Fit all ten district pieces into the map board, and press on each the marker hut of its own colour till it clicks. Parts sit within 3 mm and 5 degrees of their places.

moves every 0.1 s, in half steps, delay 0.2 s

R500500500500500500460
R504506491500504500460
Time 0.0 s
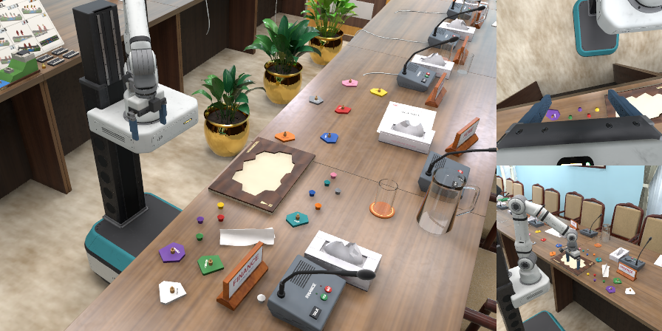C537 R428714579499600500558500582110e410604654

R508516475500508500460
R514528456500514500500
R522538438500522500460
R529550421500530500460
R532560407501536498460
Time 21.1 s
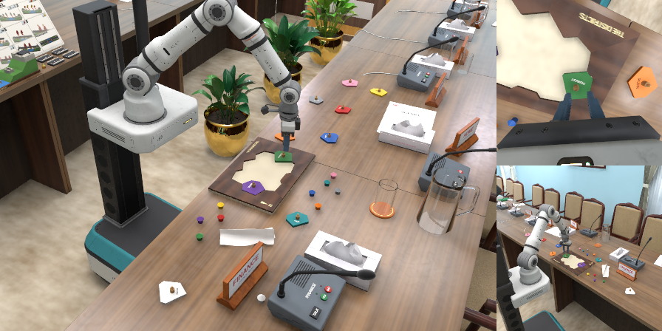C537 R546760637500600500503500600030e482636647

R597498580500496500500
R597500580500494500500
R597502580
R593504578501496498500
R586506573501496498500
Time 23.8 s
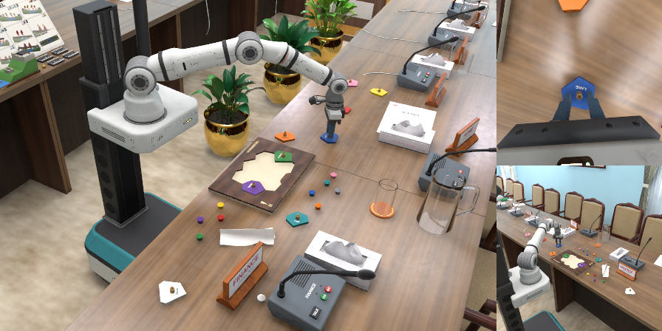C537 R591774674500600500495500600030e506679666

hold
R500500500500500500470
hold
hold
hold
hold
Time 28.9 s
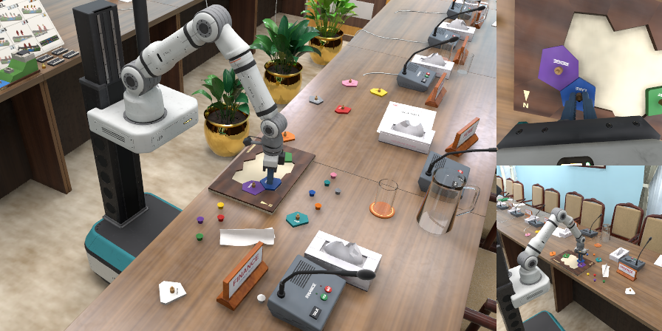C537 R528772592500600500513500599012e477641620

hold
R500502500
hold
hold
R500502500500500500518
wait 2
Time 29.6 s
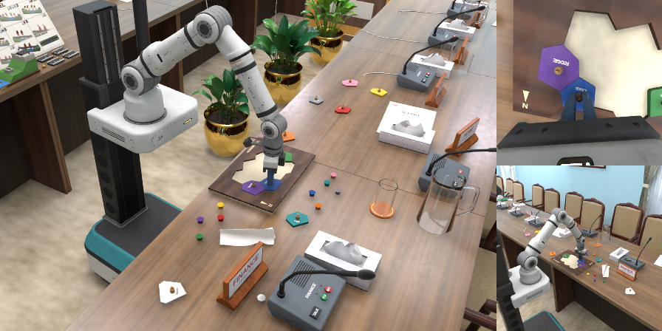C537 R528772592500600500513500599012e477641620

hold
hold
hold
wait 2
R500482500
R501464503
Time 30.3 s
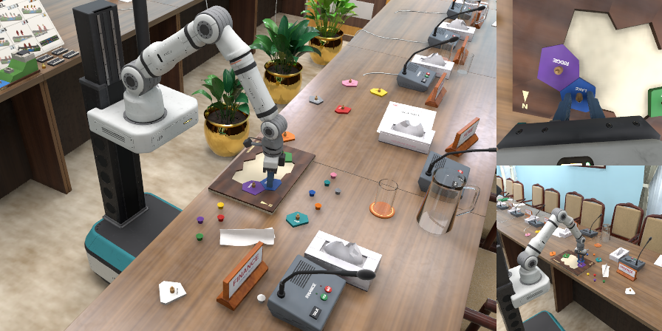C537 R528772592500600500513500599030e477641619

R503446514500502500500
R506440533
R516450565500504500500
R521470595500506500500
R525488612500506500500
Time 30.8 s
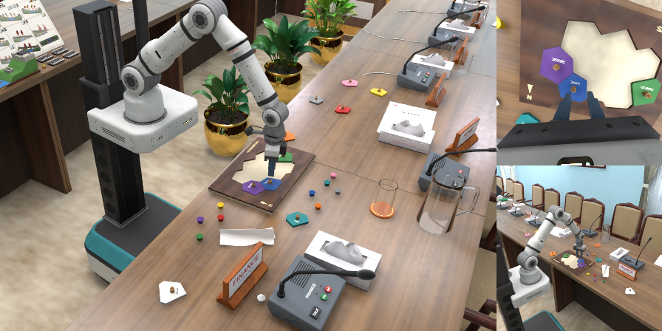C537 R530759601500600500516500599030e473633626

R524496614500506500500
R526498615502506501500
R526500615502506501500
R526500615500506500500
R526500615500508500500
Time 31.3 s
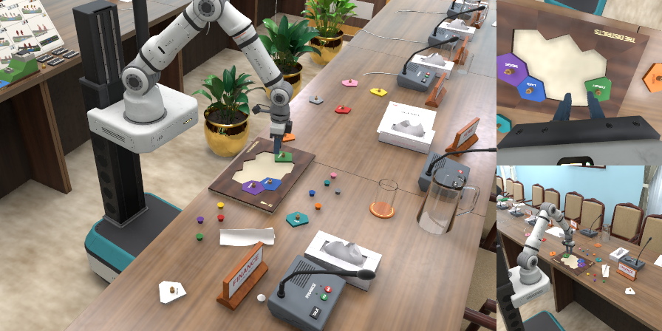C537 R536758629500600500521500598030e475631642

R526500615502508501500
R524500614502506501500
R525502610503506499500
R524506603
R520516587500504500500
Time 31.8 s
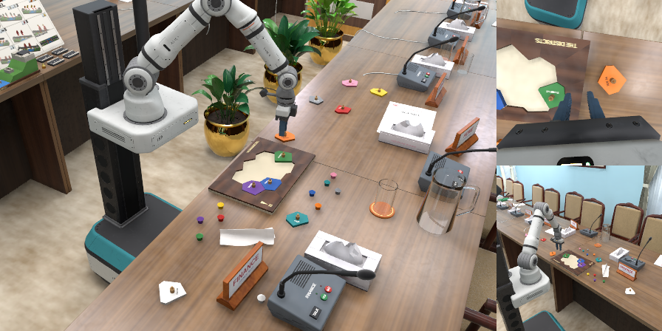C537 R542758659500600500527500596030e479632658

R514526569500504500500
R508532542
R504532521
R501526507
R501516503
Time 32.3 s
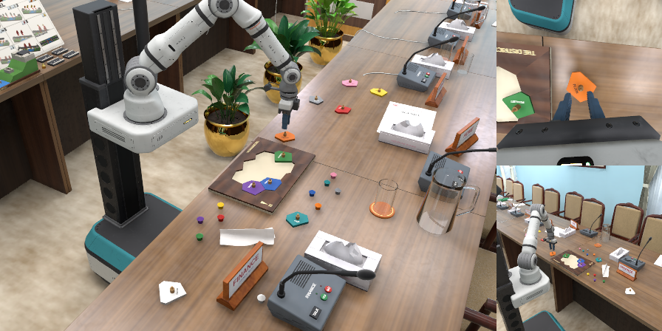C537 R545765674500600500529501596030e484638666

R500508500
hold
R500502500
hold
hold
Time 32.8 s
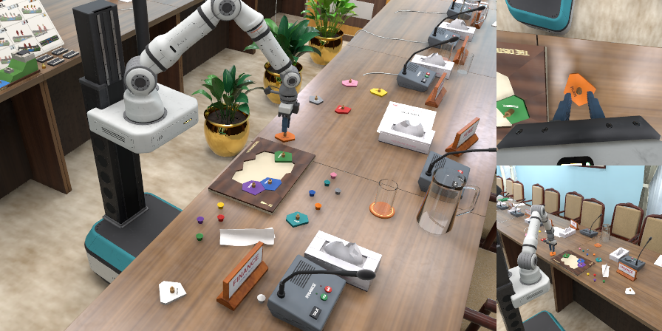C537 R546768674500600500529500596030e485639667

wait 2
R500504500
R498510499
R498518499500502500500
R500522500
R500524500
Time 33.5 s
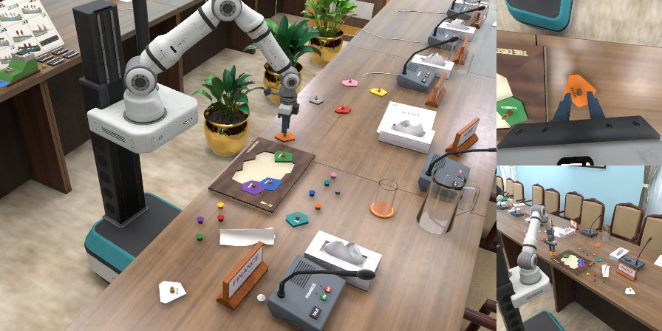C537 R545770674500600500530500596030e486640667

R500522500
R500516500
R500508500
hold
hold
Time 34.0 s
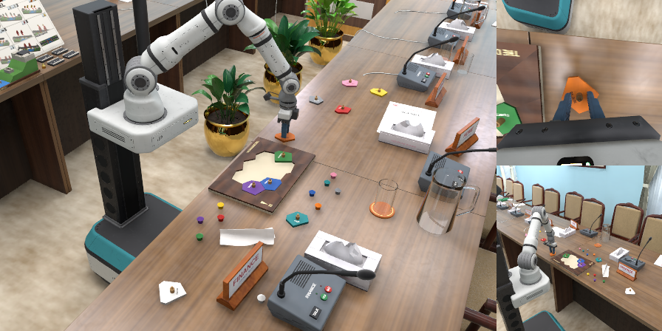C537 R545775674500600500530500595030e488643667

R500500500500500500470
hold
hold
hold
hold
hold
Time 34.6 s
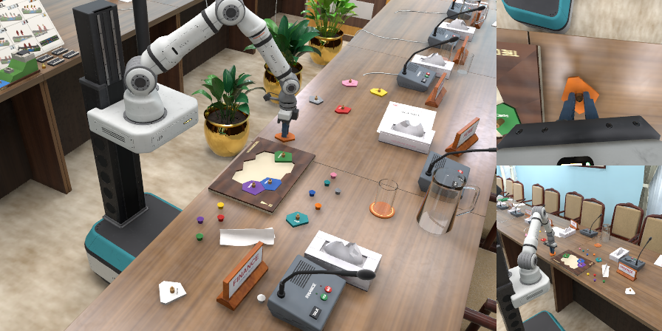C537 R545775674500600500530500595012e488644667

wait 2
R500484500500502500500
R498464499500508500500
R494446493500522500500
R490438483500538500500
R480440465500552500500
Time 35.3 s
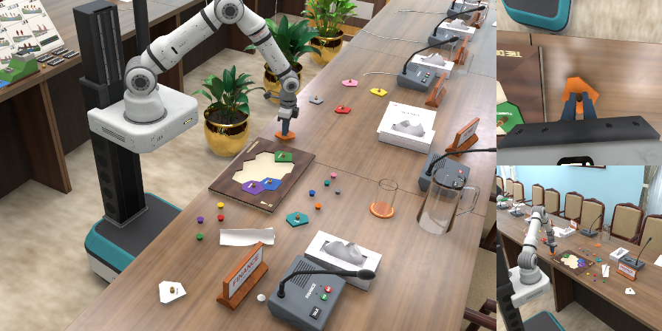C537 R545768674500600500537500593012e485639666

R469450450500560500500
R461468438500564500500
R458482435499564502500
R458494435501564503500
R460498435500564500500
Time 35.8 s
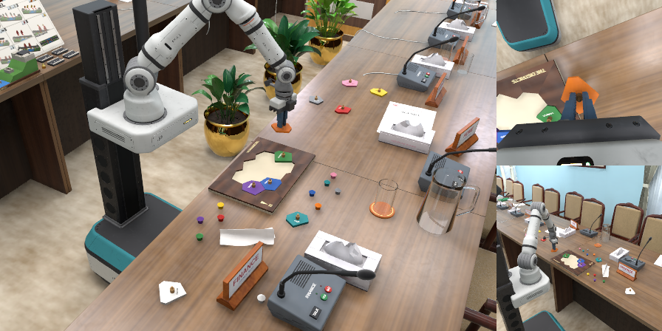C537 R537758661500600500579500561012e476629659

R461498434500564500500
R460498435500564500500
R460500435500564500500
R458500435499564502500
R458500435499564502500
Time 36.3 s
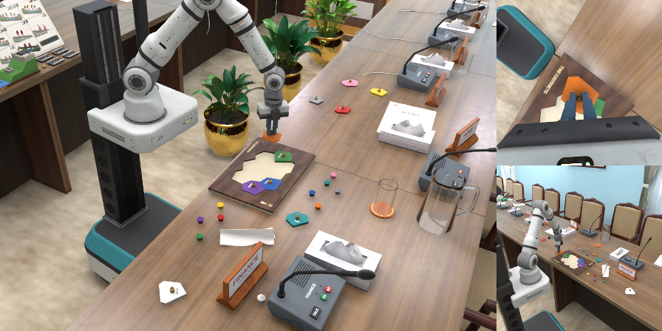C537 R528757645500600501599500512012e470625650

R459500433499564502500
R457506432500562500500
R458512435498558499500
R465522444497550501500
R474532459499542502500
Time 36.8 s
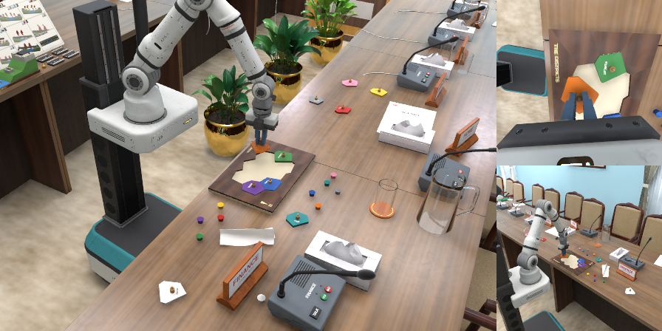C537 R517758627500600501590500456012e466623640

R486538477500528500500
R494536489500516500500
R496526498500508500500
R500516500
R500508500
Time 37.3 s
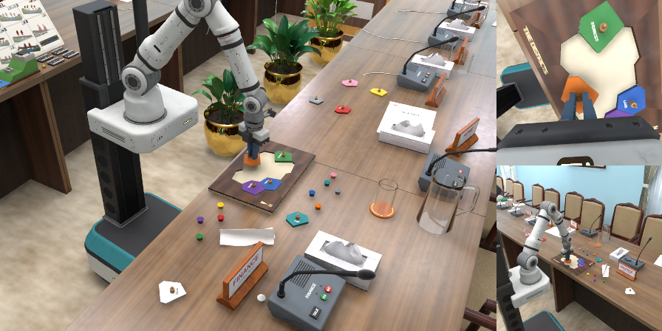C537 R512767620500600501574501432012e470627635

R500504500
hold
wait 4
R500502500
R500504500
R500504500
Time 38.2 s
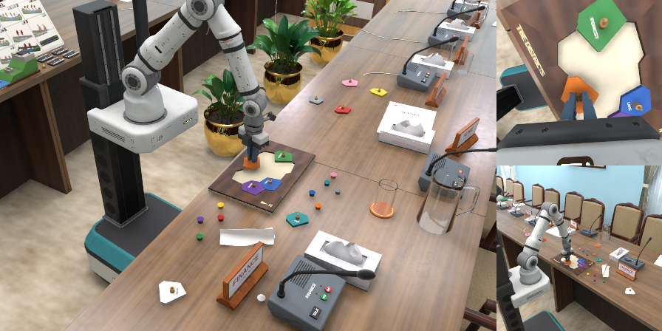C537 R512769620500600501573500432012e471628635

R500502500
R500504500
R500508500
R499510502
R497510501
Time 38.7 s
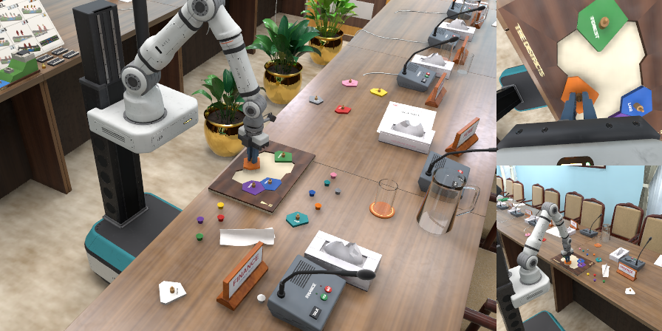C537 R512770620500600501573500432012e472629634

R497508501
hold
R500502500
hold
hold
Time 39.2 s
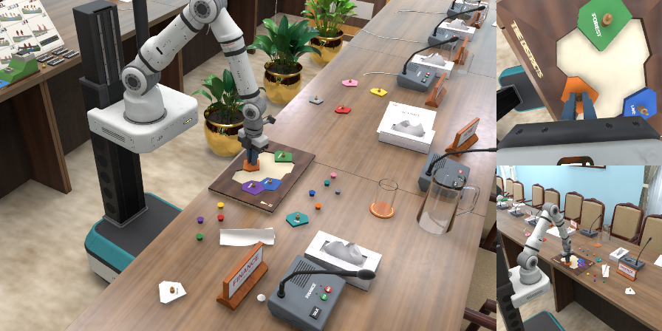C537 R512772620500600500573500432012e473630634

R500502500500500500518
hold
hold
R500498500
hold
hold
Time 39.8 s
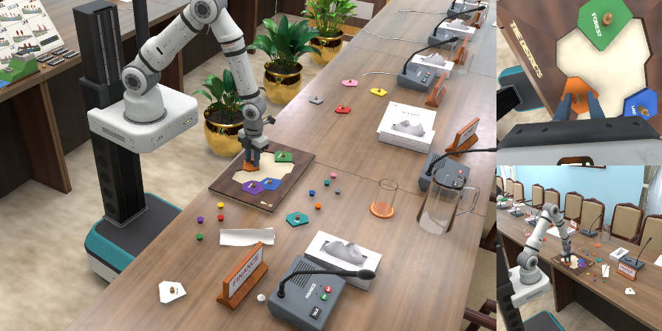C537 R512772620500600500573500432030e473630634

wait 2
R500482500
R501462498500498500500
R508444486500490500500
R519440465500480500500
R538454431500468500500
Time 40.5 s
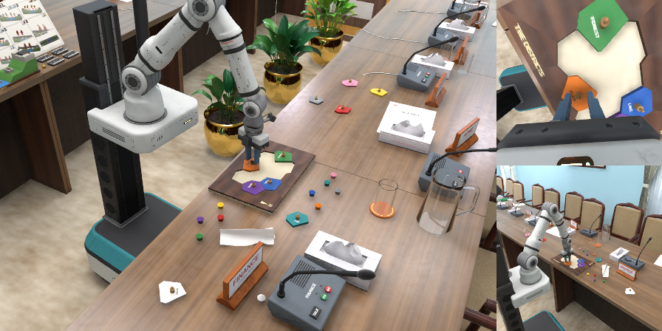C537 R512767620500600500574500433030e468627635

R549474403500458500500
R557490390500452500500
R559498386498448499500
R558500388498446499500
R558500388498446499500
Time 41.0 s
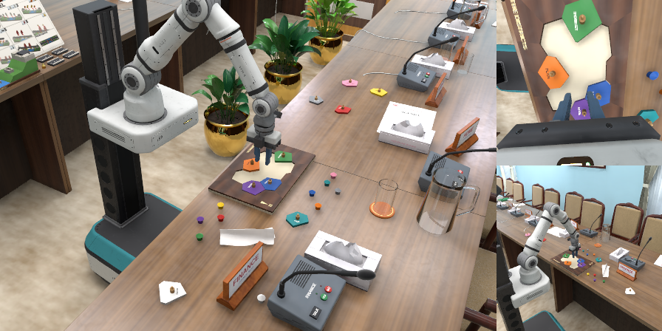C537 R524758598500600501593500462030e470631624

R561500387498446499500
R560502388498448499500
R558504392498450499500
R553506399498454499500
R545514413500462500500
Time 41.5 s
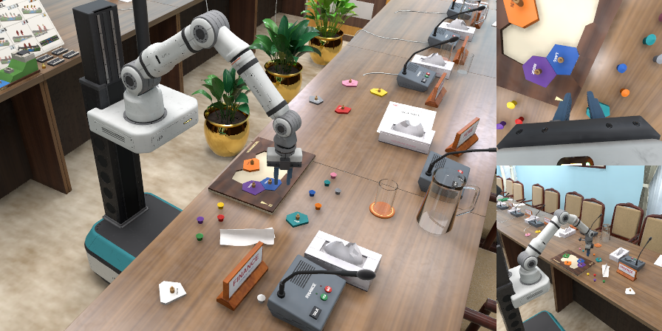C537 R539758568500600500600500510030e477648610

R536524430501472498500
R523532455499480497500
R512534477498486499500
R505526493498492499500
R503518499
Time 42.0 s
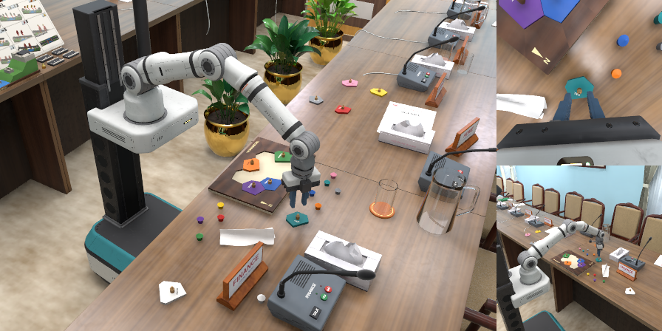C537 R549764550500600501593500537030e483666601

R500508500
R500504500
hold
hold
hold
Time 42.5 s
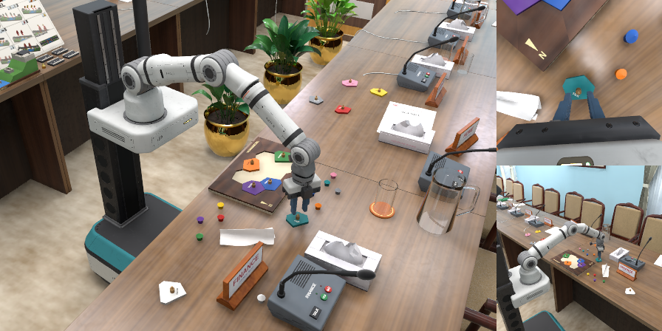C537 R549768550500600500592500539030e483668600

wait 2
R497504501
R497512501
R498518499
R498522499
R498522499
R500520500
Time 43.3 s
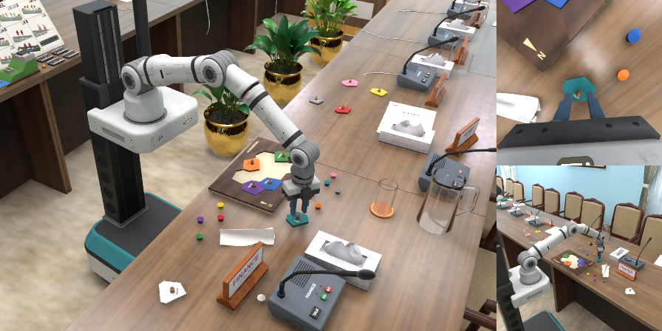C537 R549771550500600500592500539030e484670600

R500514500
R500508500
R499504502
hold
hold
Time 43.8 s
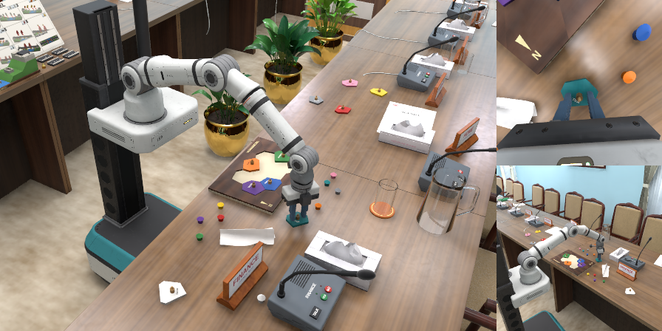C537 R549774550500600500592500539030e484672599

R500498500500500500470
hold
hold
hold
hold
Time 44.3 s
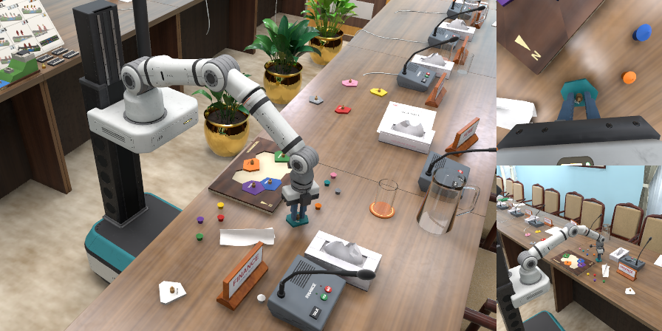C537 R549774550500600500592500539013e484672599

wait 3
R498482499500504500500
R497462501500510500500
R494442508500524500500
R489436521500538500500
R476440542500552500500
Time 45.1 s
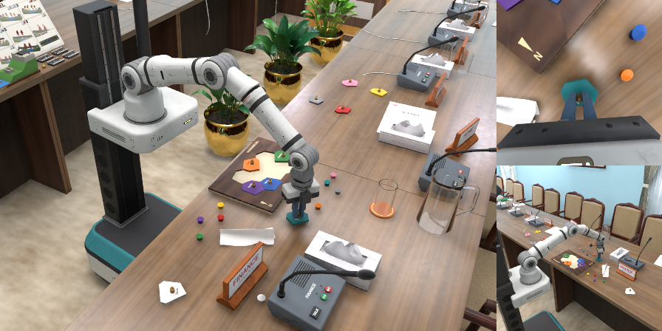C537 R549769550500600500594500534012e483667600

R464450561502562501500
R456470573502566501500
R456486575502568501500
R456496575501568503500
R456496573501568503500
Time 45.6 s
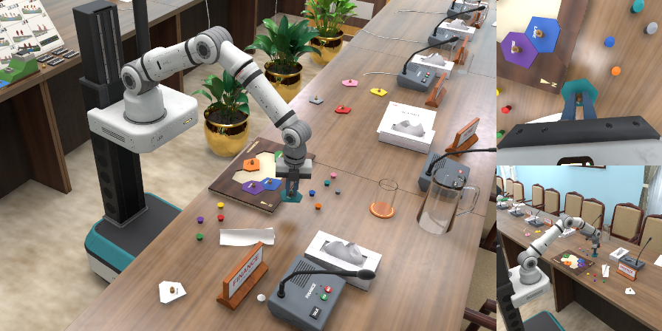C537 R540758564501600500599499483012e476647610

R456498573500566500500
R458500574500566500500
R456500575502568501500
R456500575502568501500
R456502575500564500500
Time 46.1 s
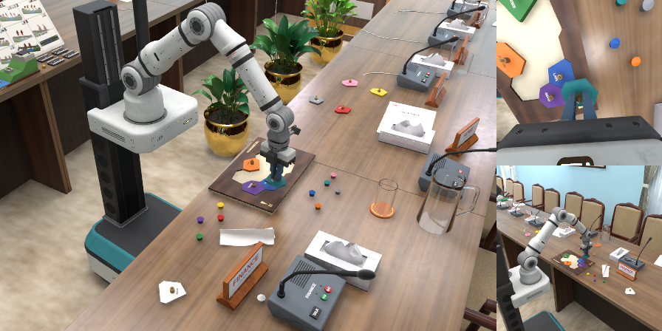C537 R529757583500600499571500429012e471635620

R458508574500560500500
R463522563502554501500
R471532549502544501500
R481538529500530500500
R492536514500518500500
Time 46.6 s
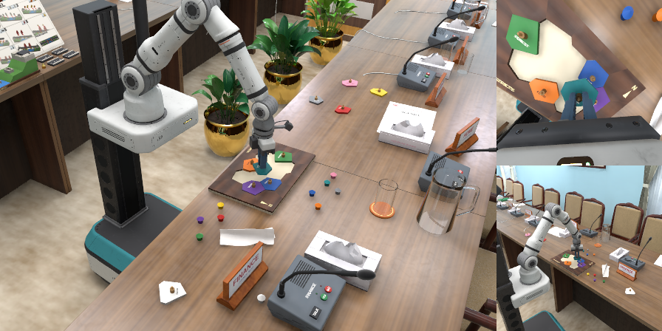C537 R518761601500600500524500403012e468629627

R498528504
R500518500
R500508500500500500500
R500504500
hold
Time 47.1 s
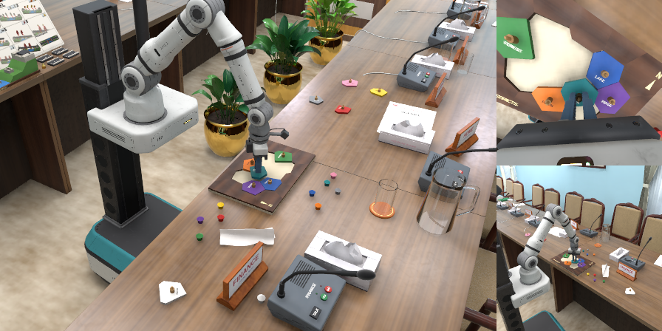C537 R517768604500600500513500401012e471632626

hold
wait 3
R498502499
R498504499500502500500
hold
R500502500
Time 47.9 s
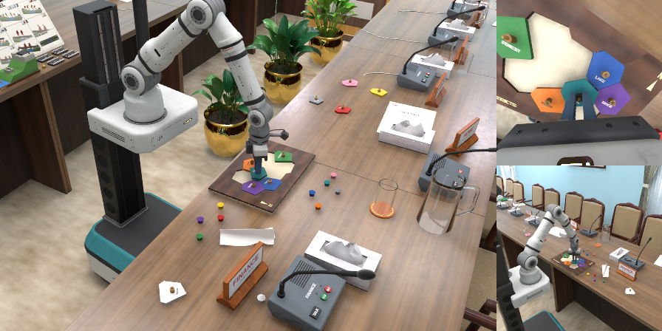C537 R517769604500600500512500401012e472632626

R500504500
R500508500
R500510500
R500510500
R500506500
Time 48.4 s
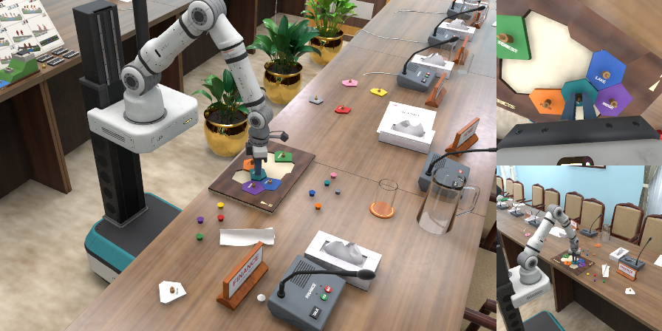C537 R517771604500600500512500401012e473633625

R500504500
hold
R500502500
hold
hold
R500502500500500500518
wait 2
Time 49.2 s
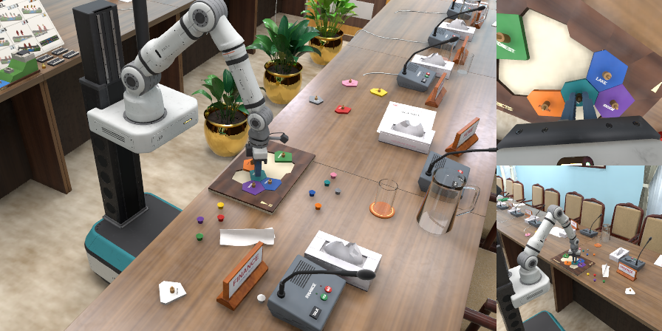C537 R517772603500600500512500401012e473634625

hold
hold
hold
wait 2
R500482500
R498462499500496500500
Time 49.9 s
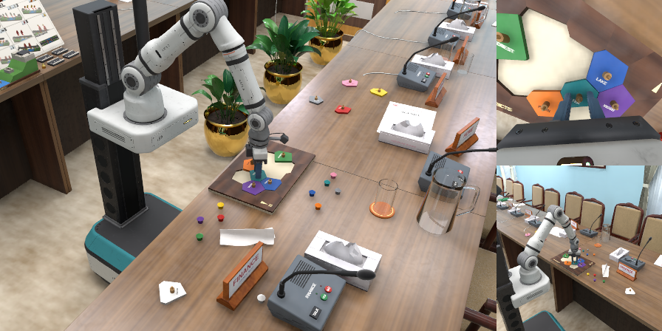C537 R517772603500600500512500401030e473634625

R500448496500482500500
R498448488500466500500
R500454474500452500500
R499462461500440500500
R499472452500434500500
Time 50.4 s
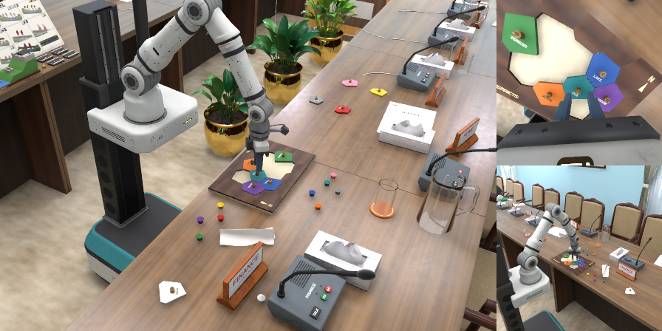C537 R516762602500600500529500404030e467628627

R498480447500434500500
R497486449500438500500
R499490452500444500500
R498492458500454500500
R499494465498462499500
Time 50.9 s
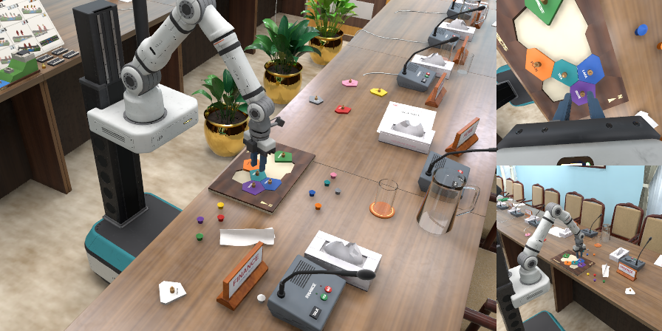C537 R516755589500600500576500435030e464628622

R498494473498474499500
R499496482500484500500
R499498491500492500500
hold
hold
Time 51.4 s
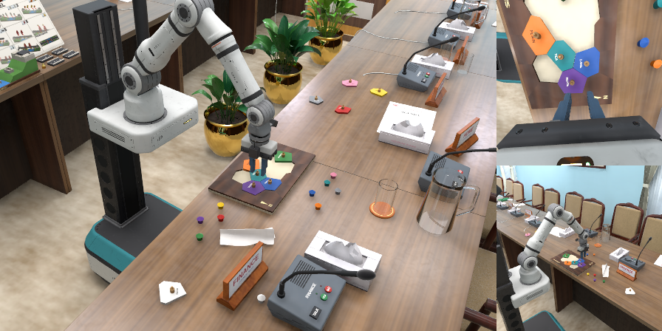C537 R516754581500600500590500457030e463629619

hold
B495500506
B485500517
B475499533
B466499548
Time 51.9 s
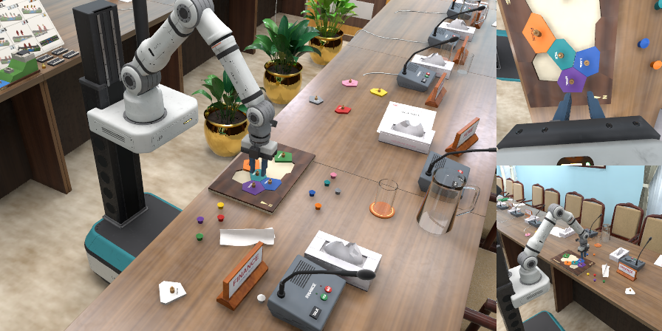C537 R515755584500600500591500458030e461629621

R501500503 B458499561
R501500503 B450499575
R501498503500498500500 B444498586
R499498502 B441499596
B441498605
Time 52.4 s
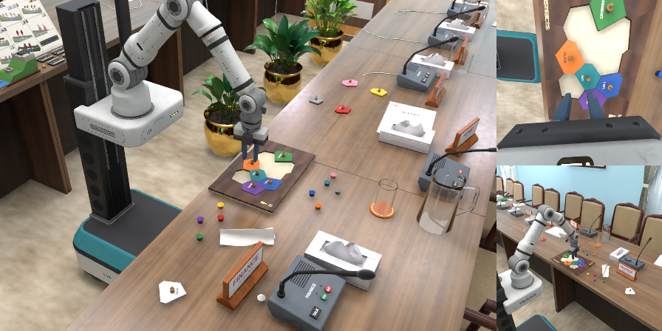C537 R506754609500600500595500470030e446629641

B442497610
B446497611
R502500501 B451497608
B457496600
B466497588
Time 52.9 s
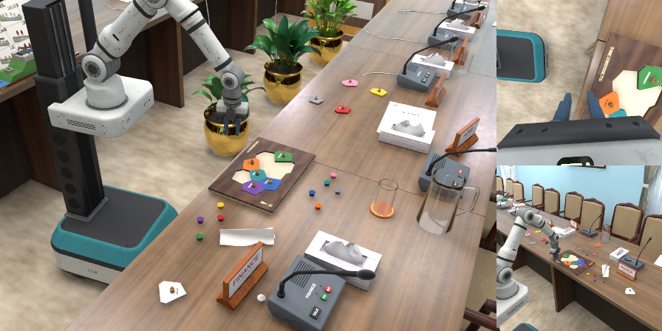C537 R489754649500600500600500492030e424629668

R503502499 B476498574
R503504499 B484497554
hold
R502500496 B501497525
B507497523
